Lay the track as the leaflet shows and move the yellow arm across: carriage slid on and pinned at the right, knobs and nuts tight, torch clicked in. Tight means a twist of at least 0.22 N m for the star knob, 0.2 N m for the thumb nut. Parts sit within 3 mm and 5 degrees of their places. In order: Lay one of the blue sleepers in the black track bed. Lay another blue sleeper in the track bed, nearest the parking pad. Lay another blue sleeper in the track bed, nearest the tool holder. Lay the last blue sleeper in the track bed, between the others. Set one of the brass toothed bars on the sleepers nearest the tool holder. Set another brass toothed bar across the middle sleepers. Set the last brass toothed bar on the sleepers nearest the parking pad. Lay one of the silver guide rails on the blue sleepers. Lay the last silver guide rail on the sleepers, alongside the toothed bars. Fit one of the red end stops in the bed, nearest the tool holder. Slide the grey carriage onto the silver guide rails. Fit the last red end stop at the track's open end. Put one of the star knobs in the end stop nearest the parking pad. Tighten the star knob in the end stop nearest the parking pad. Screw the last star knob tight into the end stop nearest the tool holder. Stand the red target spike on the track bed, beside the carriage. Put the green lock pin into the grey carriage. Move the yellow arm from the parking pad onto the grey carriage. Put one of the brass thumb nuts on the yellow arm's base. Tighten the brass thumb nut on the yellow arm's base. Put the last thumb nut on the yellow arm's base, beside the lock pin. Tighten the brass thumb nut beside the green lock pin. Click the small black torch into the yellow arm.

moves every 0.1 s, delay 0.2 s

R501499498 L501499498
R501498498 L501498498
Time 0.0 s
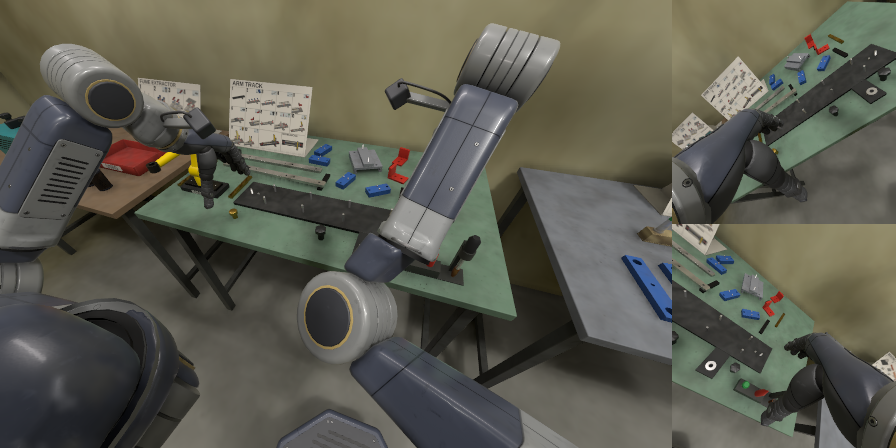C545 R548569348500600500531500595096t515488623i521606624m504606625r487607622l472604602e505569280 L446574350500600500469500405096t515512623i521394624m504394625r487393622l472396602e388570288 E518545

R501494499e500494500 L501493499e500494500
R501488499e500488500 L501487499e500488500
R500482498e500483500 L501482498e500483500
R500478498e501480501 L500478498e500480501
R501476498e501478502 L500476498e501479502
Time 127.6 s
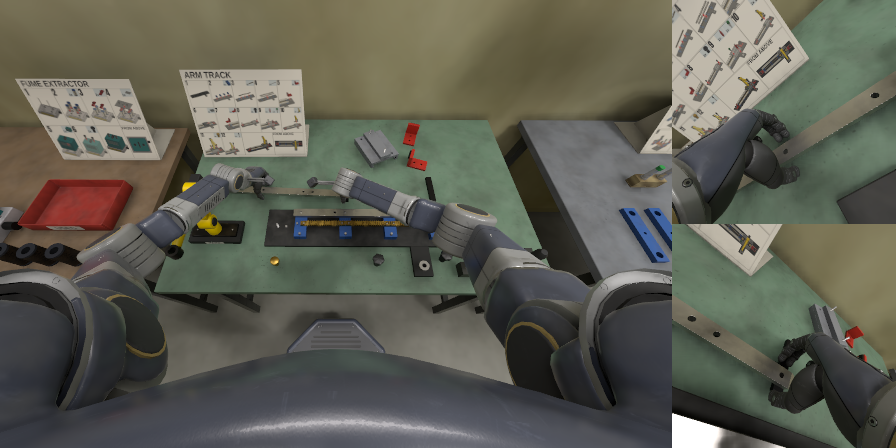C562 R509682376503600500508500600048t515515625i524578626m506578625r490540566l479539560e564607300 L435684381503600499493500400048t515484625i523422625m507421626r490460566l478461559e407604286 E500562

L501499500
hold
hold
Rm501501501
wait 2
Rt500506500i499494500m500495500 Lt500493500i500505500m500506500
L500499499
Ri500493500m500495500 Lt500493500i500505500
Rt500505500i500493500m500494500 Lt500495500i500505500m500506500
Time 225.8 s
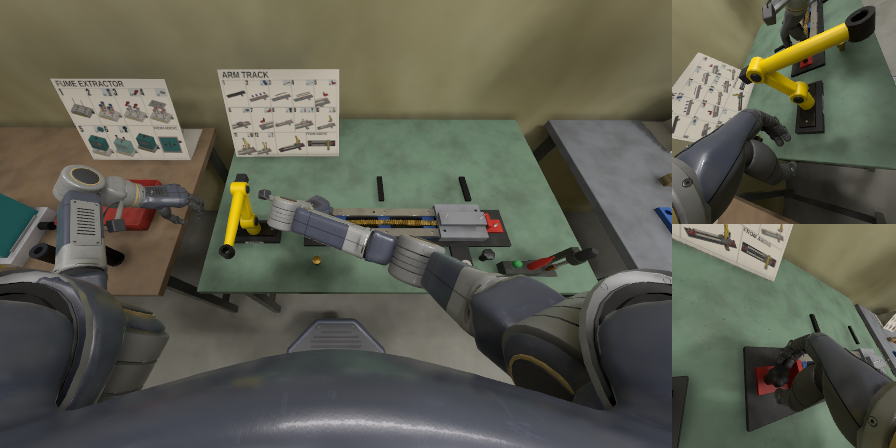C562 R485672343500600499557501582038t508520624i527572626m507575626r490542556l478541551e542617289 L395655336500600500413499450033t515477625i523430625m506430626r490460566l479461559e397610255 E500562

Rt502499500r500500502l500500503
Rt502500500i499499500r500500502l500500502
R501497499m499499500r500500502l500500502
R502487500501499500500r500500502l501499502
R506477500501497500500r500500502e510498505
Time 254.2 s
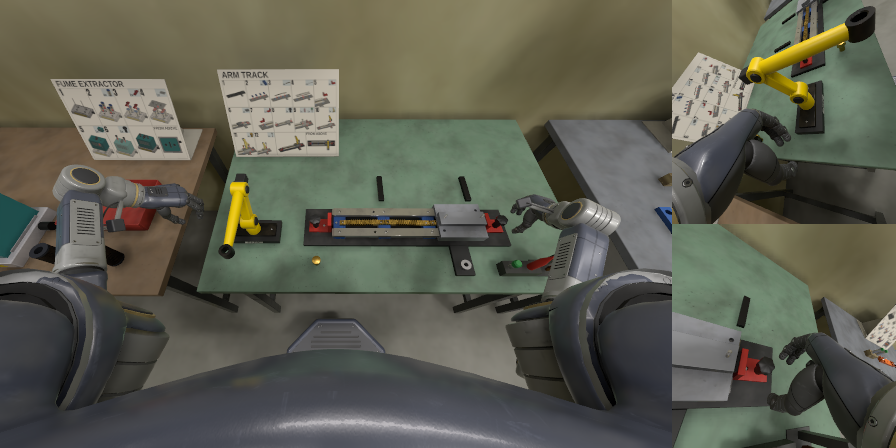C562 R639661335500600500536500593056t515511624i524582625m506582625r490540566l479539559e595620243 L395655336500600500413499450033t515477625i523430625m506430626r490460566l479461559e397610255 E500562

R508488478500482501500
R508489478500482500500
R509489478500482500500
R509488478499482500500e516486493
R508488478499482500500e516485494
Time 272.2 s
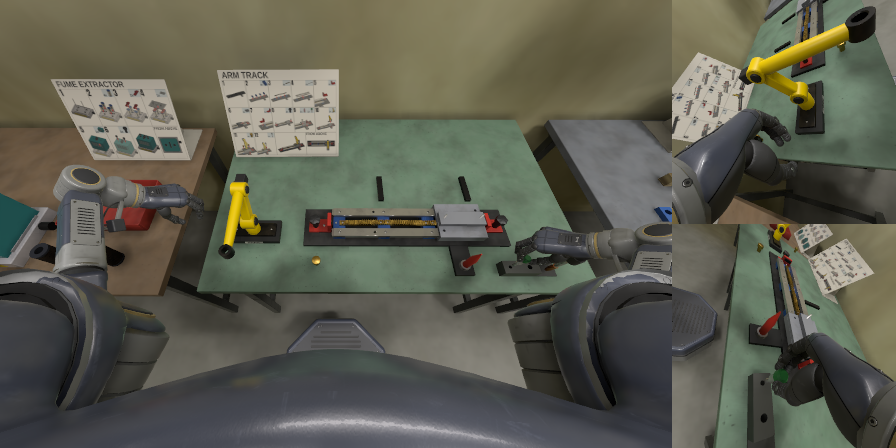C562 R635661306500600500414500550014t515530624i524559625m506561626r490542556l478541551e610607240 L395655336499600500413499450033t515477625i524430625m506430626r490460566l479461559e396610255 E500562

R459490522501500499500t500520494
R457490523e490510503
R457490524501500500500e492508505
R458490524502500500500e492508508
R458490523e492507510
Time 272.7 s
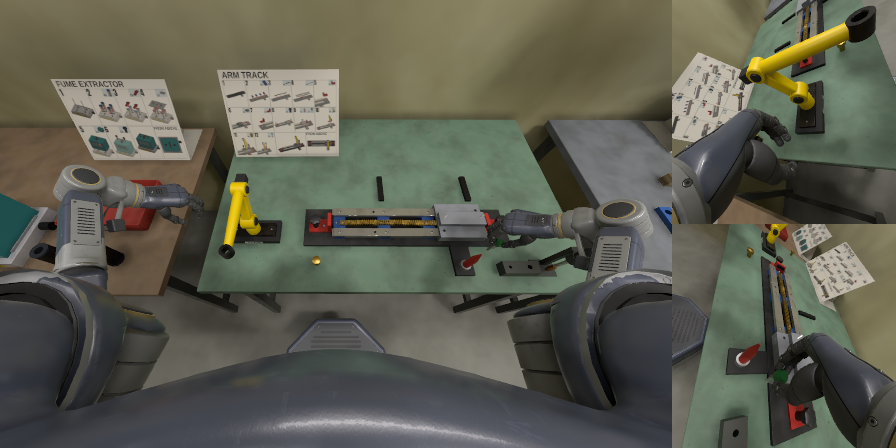C562 R615656318501600501414500550015t515530625i523559625m506561626r490543556l478541551e604613240 L395655336499600499413499450033t515477625i524430625m506430626r490460566l479461559e397610255 E500562

R459490523501500499500e494505512
R461492522e495504513
R469498517501500500500e495504511
R478505512e495504507
R489510506501500500500
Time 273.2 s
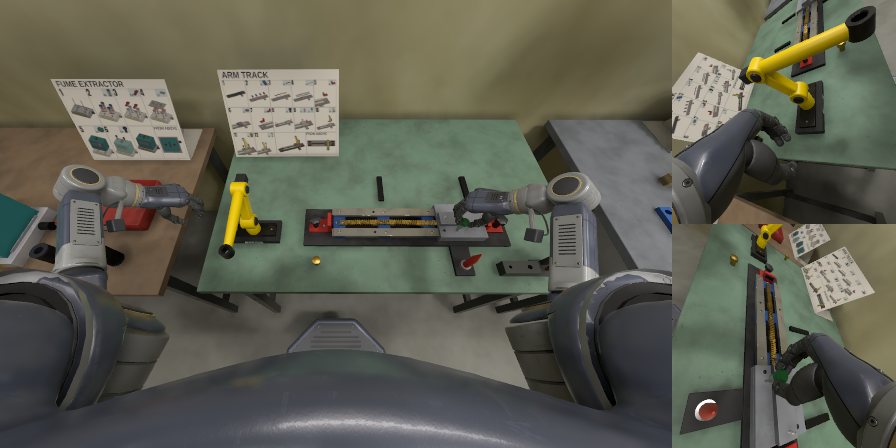C562 R594652330503600503414501550014t515531625i523559625m506561626r490543556l478541551e601616246 L395655336499600500413499450033t515477625i523430625m506430626r490460566l479461559e397610255 E500562

R497512501
R501508498
R501503498
hold
hold
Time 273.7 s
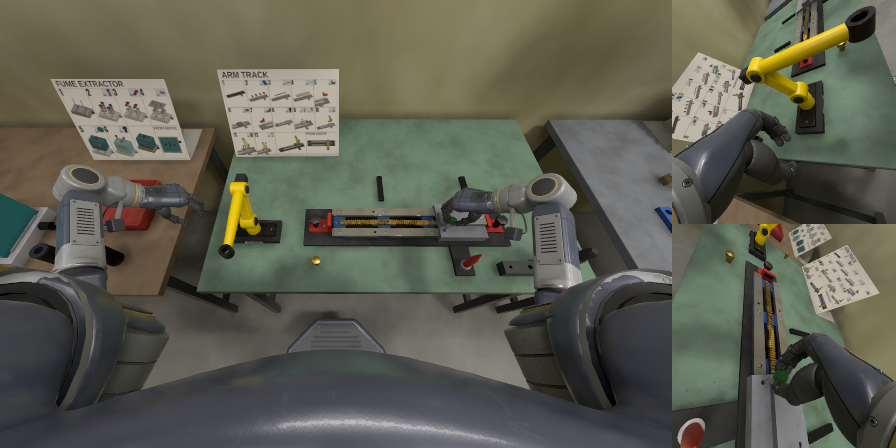C562 R588657334503600504414500550014t515531625i523559625m506561626r490543556l478541551e598618248 L395655336499600500413499450033t515477625i523430625m506430626r490460566l479461559e397610255 E500562

Rt500520493i499491497m500488494r500498501
Rm500491496
Rr500498501
Rr500498501
Rm499489496r500498501
Rr500498501
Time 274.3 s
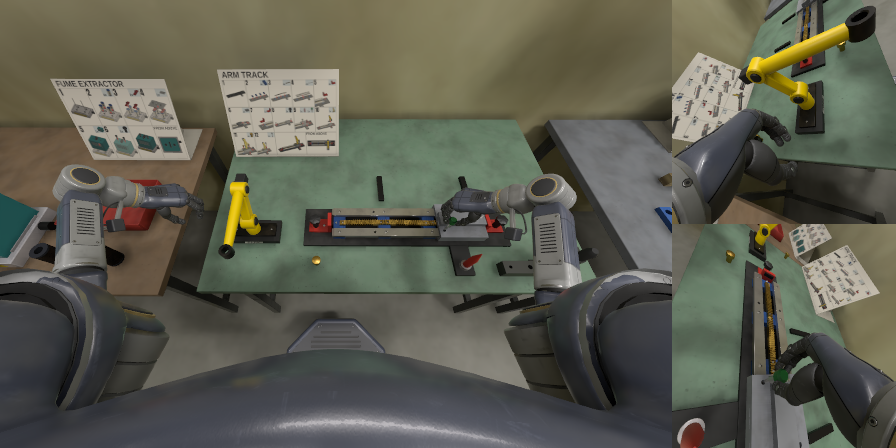C562 R588657334503600504414500550014t514531624i524559625m507562626r490541557l478541551e598618248 L395655336500600499413499450033t515477625i523430625m506430626r490460566l479461559e397610255 E500562

hold
hold
hold
R501501498501500501500
R501503498
R501504498501500501500
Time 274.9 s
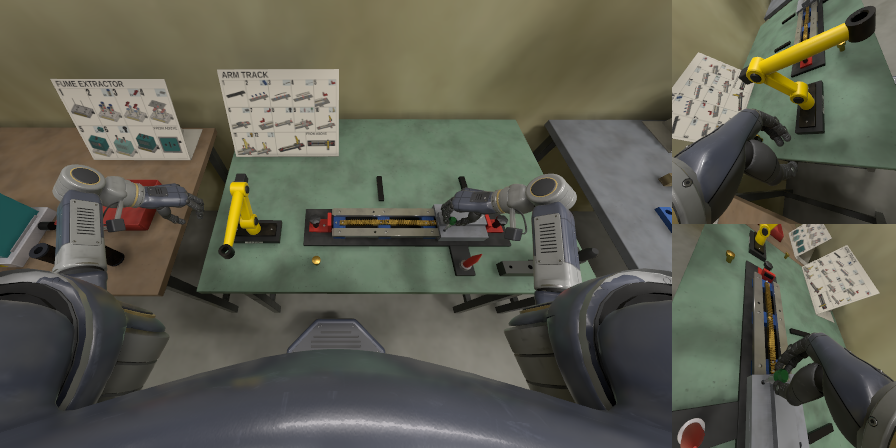C562 R588657334503600504414500550014t514531624i524559625m506562627r490539558l478541551e598618248 L395655336500600499413499450033t515477625i523430625m506430626r490460566l479461559e397610255 E500562

R501504499501500501500
R501504499
R501504499
hold
hold
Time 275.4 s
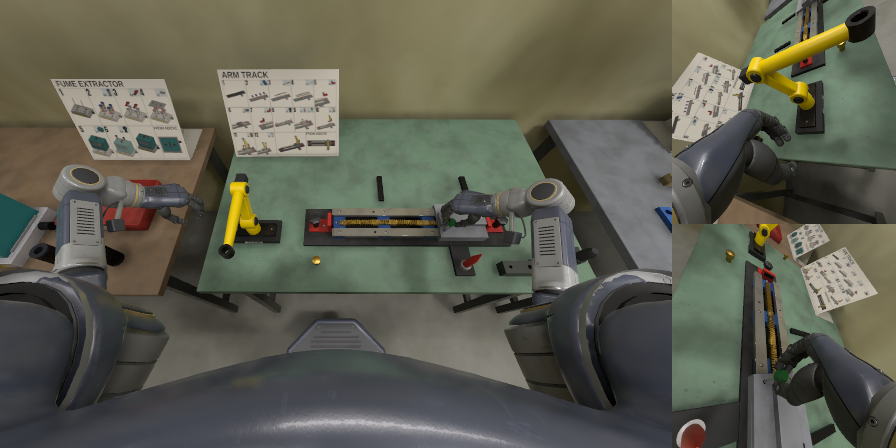C562 R588659333501600505414498550014t514531624i524559625m506562627r490539558l478541551e597619247 L395655336500600500413499450033t515477625i523430625m506430626r490460566l479461559e397610255 E500562

R500500499
hold
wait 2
R500505499
R500511498
R500513498
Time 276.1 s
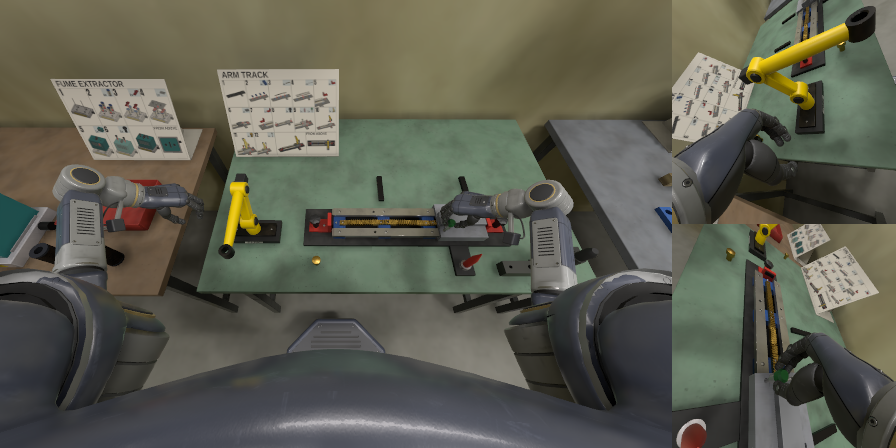C562 R589660333501600505414498551014t514531624i524559625m506562627r490539558l478541551e597619247 L395655336500600499413499450033t515477625i523430625m506430626r490460566l479461559e397610255 E500562

R500512499
R500507499
hold
R500501499
hold
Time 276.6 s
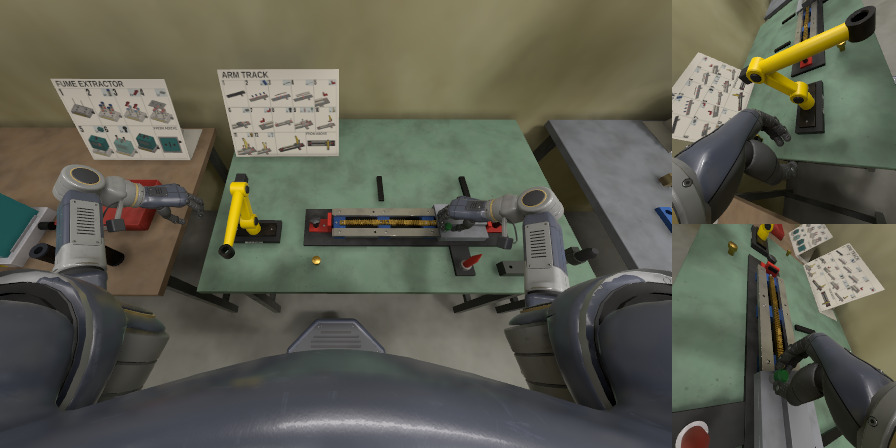C562 R589665333501600505414498550014t514531624i524559625m506562627r490539558l478541551e595620247 L395655336500600499413499450033t515477625i523430625m506430626r490460566l479461559e397610255 E500562

hold
Rt501515496i499493498m500491497r500499501
Rt500505499i500498499m500497499r500499500
Rt500499500i500501500m500501500r500501500
Rt500498500i500502500m500502500r500501500
Rt500497500i500504500m500503500
Rt500496500i500504500m500504500
Rt501490500i499511500m500511499r500500502l500500503
Rt501493500m500509499r500501505l500499503
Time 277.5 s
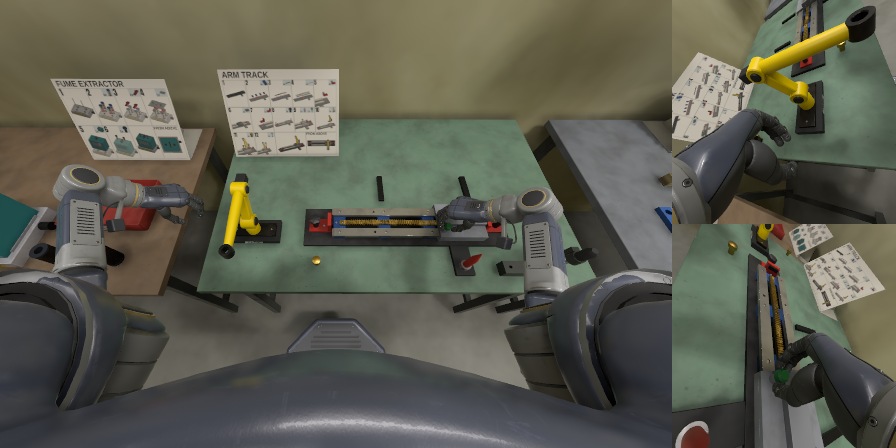C562 R588666333501600505414498551019t514528625i525562625m506564627r490539558l478541551e595620247 L395655336500600499413499450033t515477625i524430625m506430626r490460566l479461559e397610255 E500562

Rm500506499l501498506
Rm500501499r500500503l500499503
Rr500500502
R501500499r500500502l500500502
R501498499
R499486499r500500502
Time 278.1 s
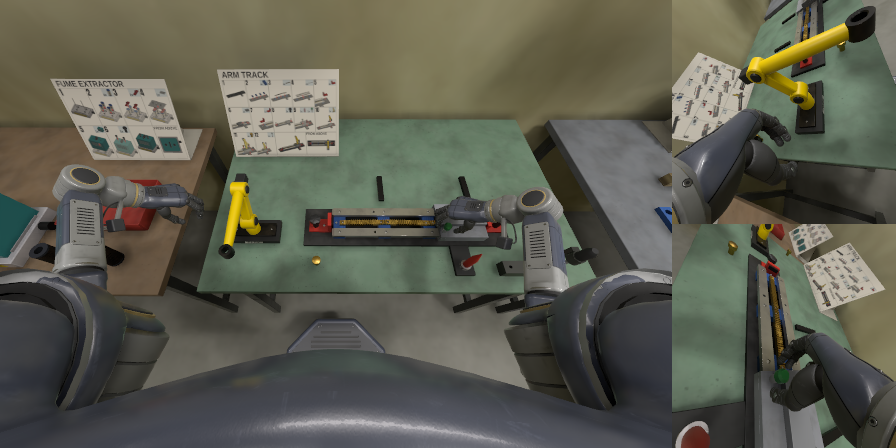C562 R588666333501600505414498550037t514520625i524572625m506573625r491539564l478540556e595620247 L395655336500600500413499450033t515477625i523430625m506430626r490460566l479461559e397610255 E500562

R494475499r500501501l500500502
R476475500500498500500e503498502
R457480501500496500500e498501504
R448485502500495500500l500499501e494503508
R446487502499494500500
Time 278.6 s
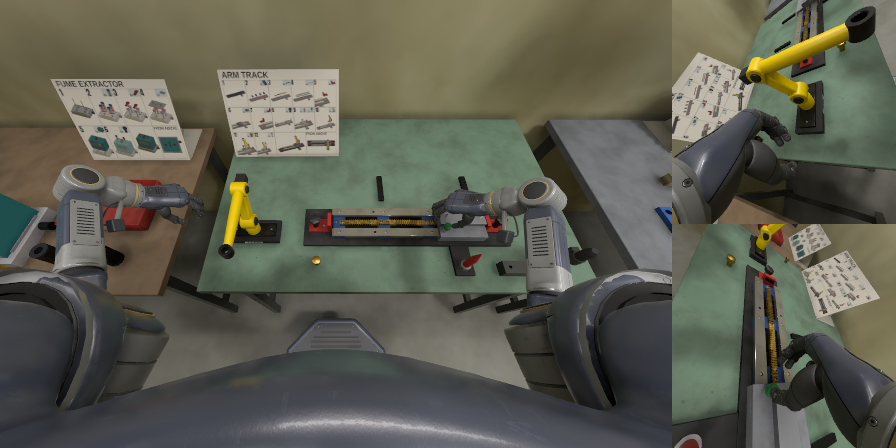C562 R581657334501600505413498549038t514520625i524572625m506573625r491540566l478540559e596620247 L395655336499600500413499450033t515477625i523430625m506430626r490460566l479461559e397610255 E500562

R446488501499494500500
R446488501500495500500
R446488501500495501500
R446488501500495501500e498497524
R447487501500495500500
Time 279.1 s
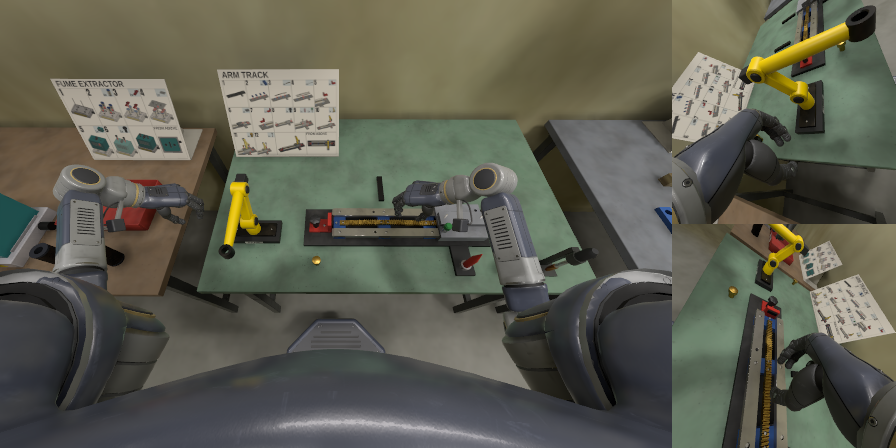C562 R551650335501600504408499539038t514520625i524572625m506573625r491540566l478539560e592621253 L395655336500600499413499450033t515477625i523430625m506430626r490460566l479461559e397610255 E500562

R447487501500495500500
R447488501500495501500
R447488502500495501500
R446488501500495501500e487487540
R446487501500495500500
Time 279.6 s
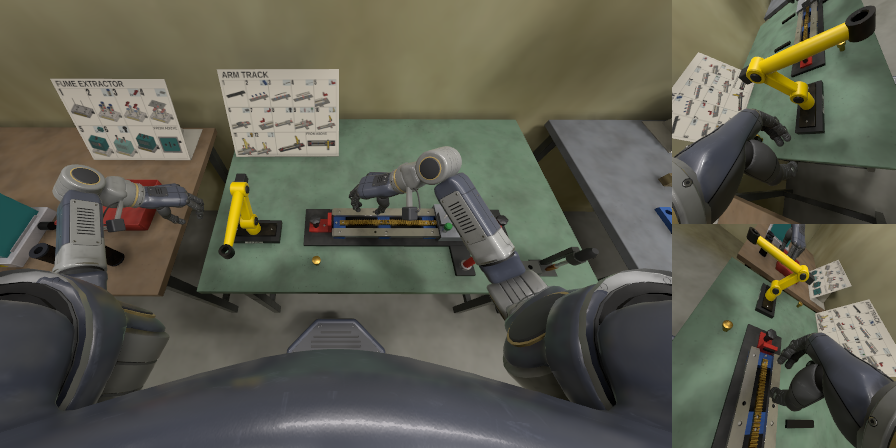C562 R524644336501600503405500531038t514520625i524572625m506573625r491540566l478539560e590619269 L395655336500600499413499450033t515477625i524430625m506430626r490460566l479461559e397610255 E500562

R447488501500495500500
R447488501500495501500
R448488501500495501500
R448487501500494501500
R447487502500494501500e464478531
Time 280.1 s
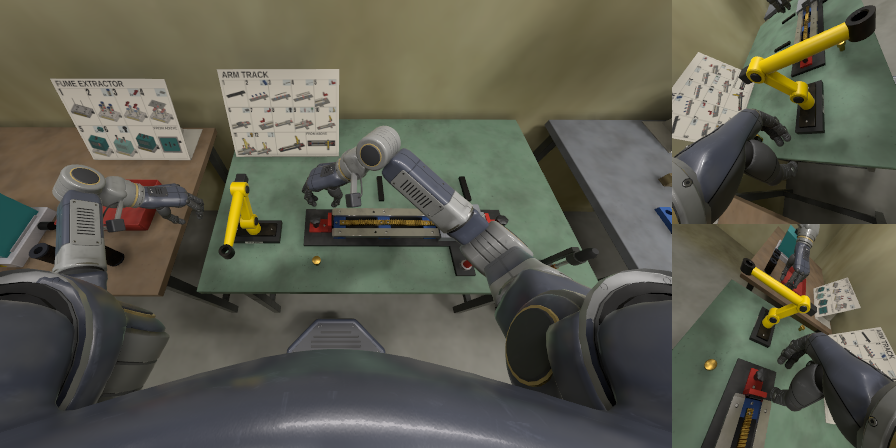C562 R491637337501600502402500520038t514520625i524572625m506573625r491540566l478539560e579611291 L395655336499600499413499450033t515477625i524430625m506430626r490460566l479461559e397610255 E500562

R447487502500495501500e461476527
R448488501500495501500e457477522
R448488501500495501500
R448488502500495500500
R448488502500495500500
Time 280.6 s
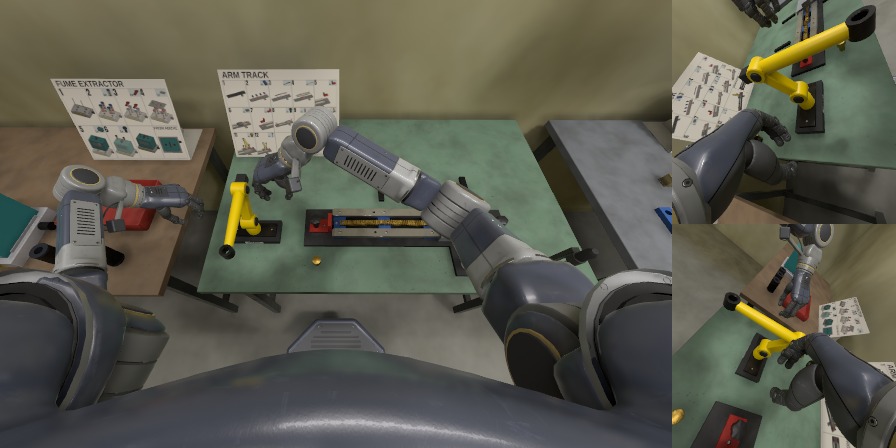C562 R461630339500600501400500510038t514520625i524572625m506573625r491540566l478539560e558599307 L395655336500600499413499450033t515477625i523430625m506430626r490460566l479461559e397610255 E500562

R452492502500495501500
R459498502500496501500
R477509501
R494517500
R503514501
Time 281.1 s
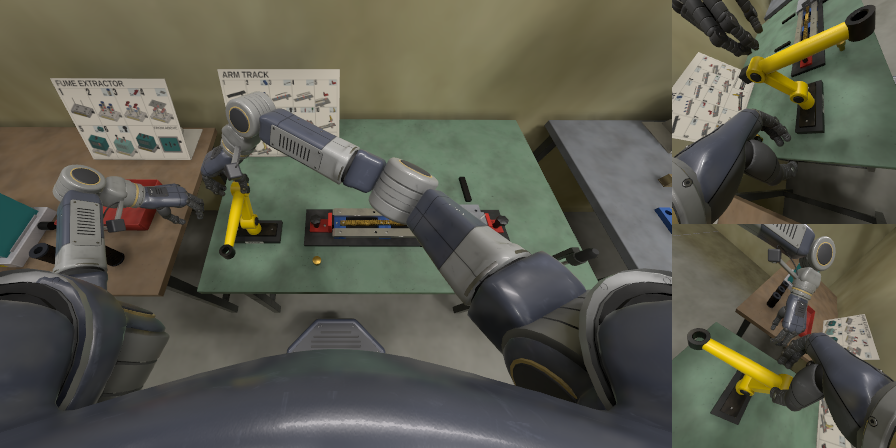C562 R434627340501600499400501501038t514520625i524573625m506573625r491540566l478539560e531587309 L395655336500600500413499450033t515477625i524430625m506430626r490460566l479461559e398610255 E500562

R504505501
hold
hold
R501500498
hold
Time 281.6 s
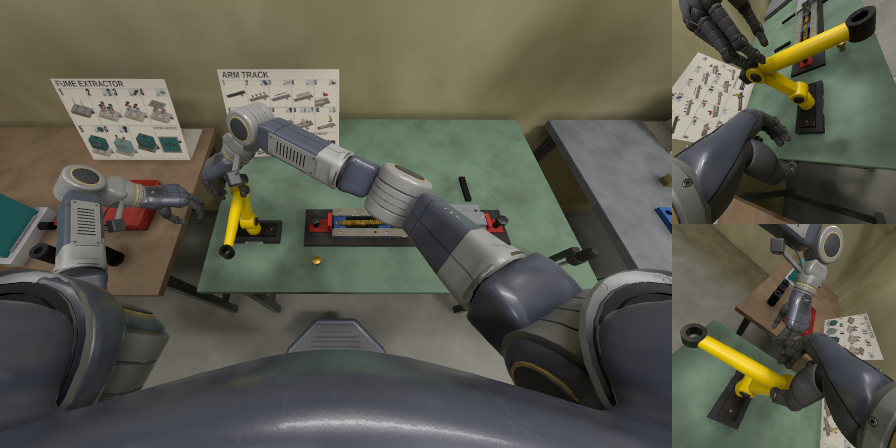C562 R434631340500600500400500501038t514520625i524573625m506573625r491540566l478539560e529588308 L395655336500600499413499450033t515477625i524430625m506430626r490460566l479461559e397610255 E500562

hold
hold
hold
hold
R503499499
hold
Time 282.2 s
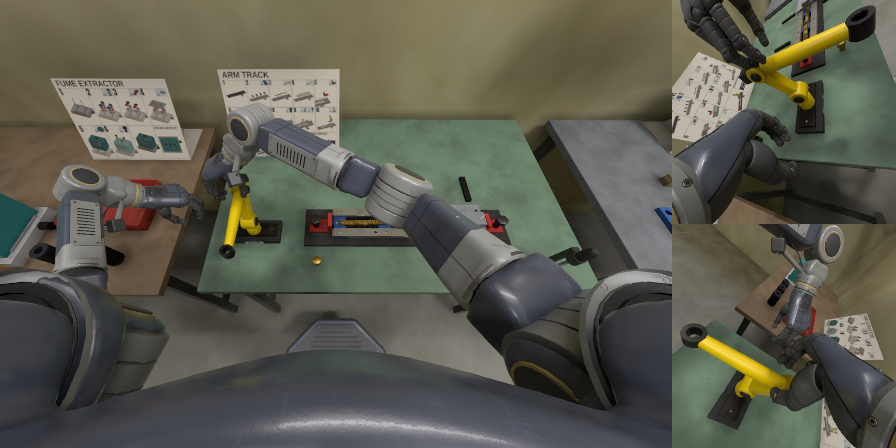C562 R434632340500600500400500501038t514520625i524573625m506573625r491540566l478539560e529588308 L395655336500600499413499450033t515477625i524430625m506430626r490460566l479461559e397610255 E500562

hold
hold
R501507498500499500500t501494500i500506500m500506500
R501516498
R501519498e499504497
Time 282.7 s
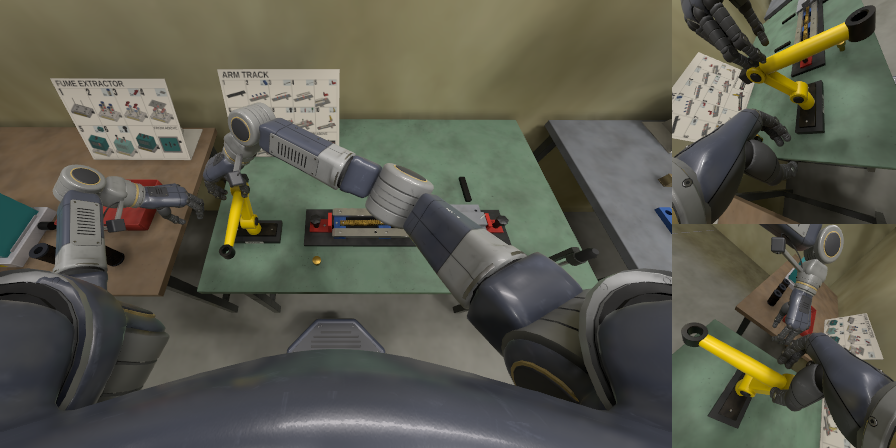C562 R434632340500600500400500501038t514520625i524573625m506573625r491540566l478539560e529588308 L395655336500600499413499450033t515477625i524430625m506430626r490460566l479461559e397610255 E500562

R502517499t500498500
R502511499
hold
hold
hold
